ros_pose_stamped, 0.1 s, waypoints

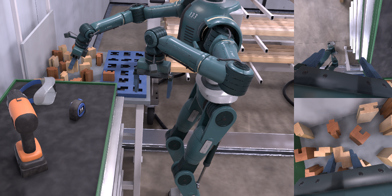R 674 -196 79, 43 -4 -90, -11 -99 0, 40. L 301 340 233, 0 0 -100, 94 -34 0, 110. Base. Camera 408 1358 825, -7 -85 -52, -100 6 4
right_pose: {position: {x: 0.6739, y: -0.1965, z: 0.0787}, orientation: {x: 0.974, y: -0.053, z: 0.219, w: 0.010}}
right_gripper: {position: 0.0396}
left_pose: {position: {x: 0.3005, y: 0.3399, z: 0.2333}, orientation: {x: 0.820, y: 0.572, z: 0.000, w: 0.001}}
left_gripper: {position: 0.1100}
base: {forward: 0.0000, left: 0.0000, turn_left: 0.000}

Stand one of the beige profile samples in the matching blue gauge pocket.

right_pose: {position: {x: 0.6445, y: -0.1847, z: 0.1187}, orientation: {x: 0.975, y: -0.050, z: 0.216, w: 0.014}}
right_gripper: {position: 0.0348}
left_pose: {position: {x: 0.3009, y: 0.3398, z: 0.2336}, orientation: {x: 0.824, y: 0.567, z: -0.001, w: -0.001}}
base: {forward: -0.0010, left: 0.0000, turn_left: 0.000}
